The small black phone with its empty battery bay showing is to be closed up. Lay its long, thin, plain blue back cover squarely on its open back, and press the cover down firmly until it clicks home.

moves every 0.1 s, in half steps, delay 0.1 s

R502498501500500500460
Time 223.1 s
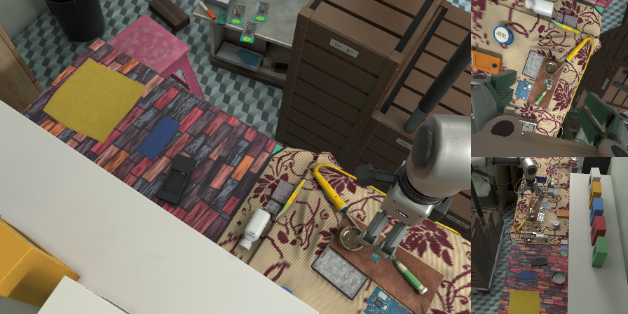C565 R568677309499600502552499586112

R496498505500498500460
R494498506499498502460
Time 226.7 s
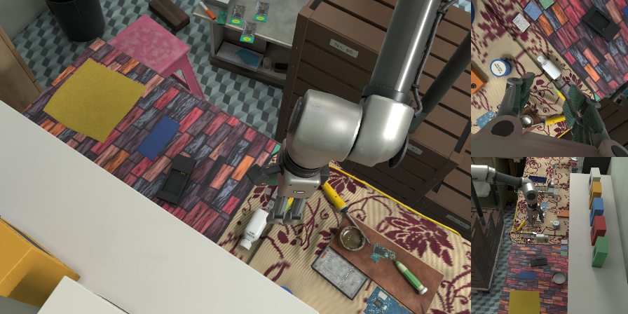C565 R525692323485599493493506600064

R422510555496466511500
R423508557497466510500
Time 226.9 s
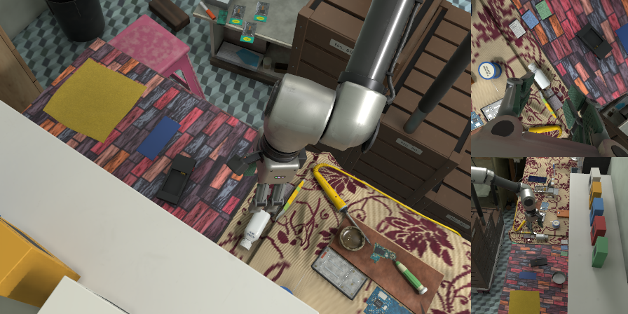C565 R514694330482598489476506597064

R423508557499466510500
R427512559498466512500
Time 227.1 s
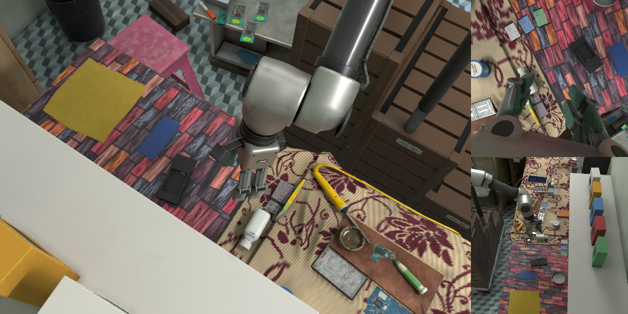C565 R506695336480597486464506593064

R429514559498466512500
R428512561499466510500
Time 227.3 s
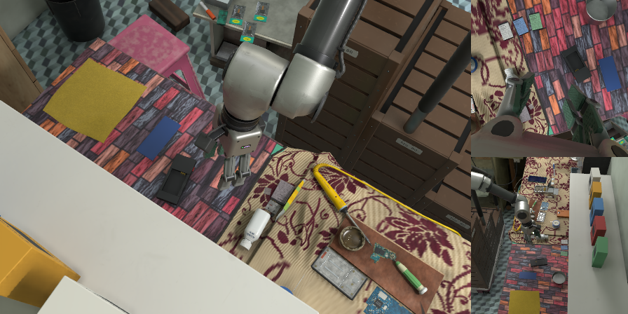C565 R498697343478596482451505587064

R428514563499466510500
R425518564497466510500
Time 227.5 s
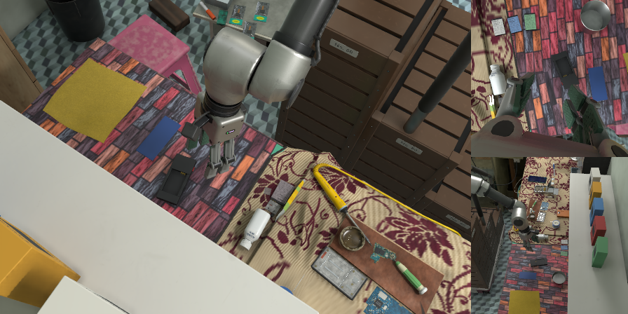C565 R490699350477595479440504580064

R426522562497466510500
R427524559498466512500
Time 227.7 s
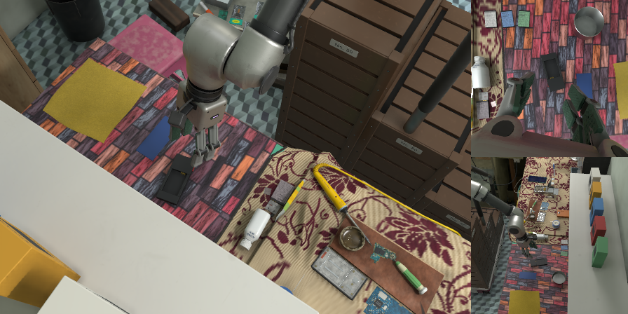C565 R482702357477594475430503571064

R430528555498466512500
R431538552499470508500
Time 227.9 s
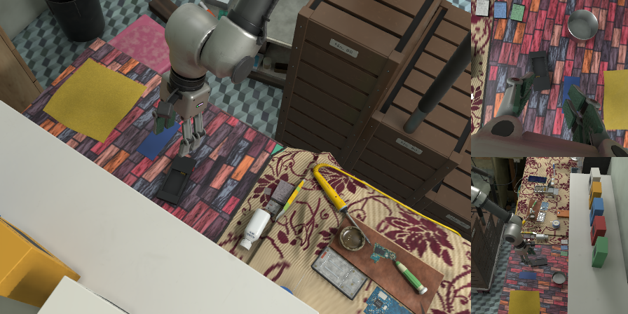C565 R474705363477593471421500562064

R433546546500478506500
R450544530499488504500
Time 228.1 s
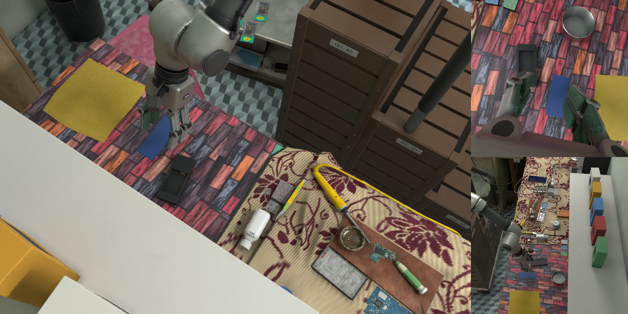C565 R467711368478592469416498554064

R470538514
R489520503
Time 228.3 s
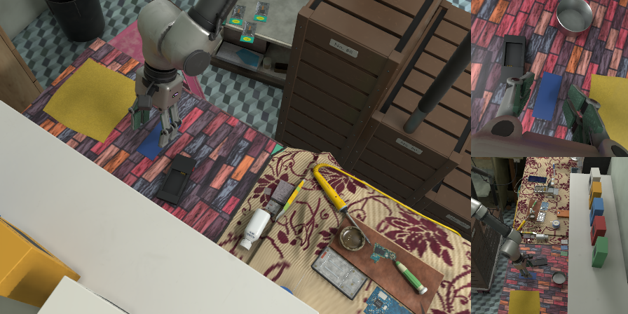C565 R464714370478592468415498553064

hold
hold
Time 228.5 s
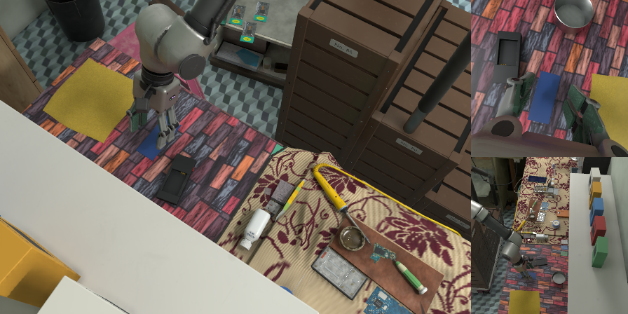C565 R463716370478592468415498553064

R502496501
R502498501
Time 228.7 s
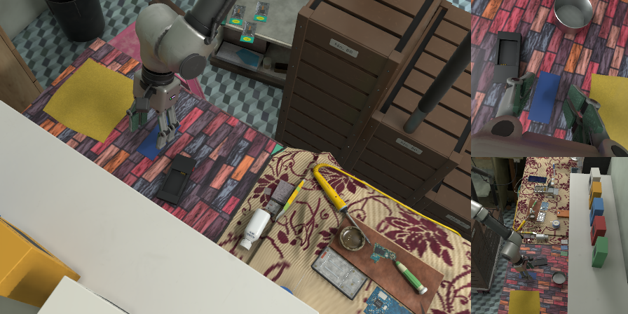C565 R463716370478592468415498553064

R503502499
R503504497
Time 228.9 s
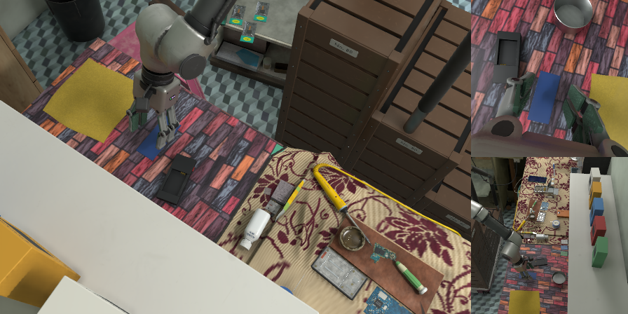C565 R463717370478592468415498553064

R501506496
R501508496
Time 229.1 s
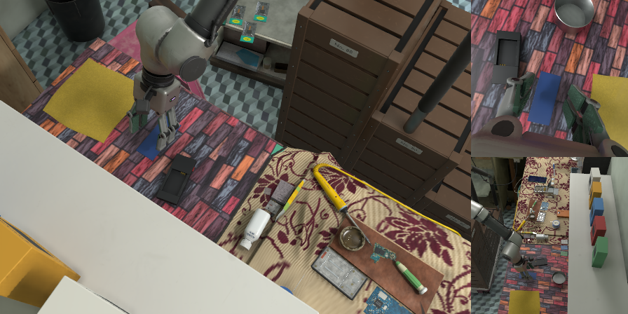C565 R463718369478592468415498553064

R503508497500498500500
R503506497
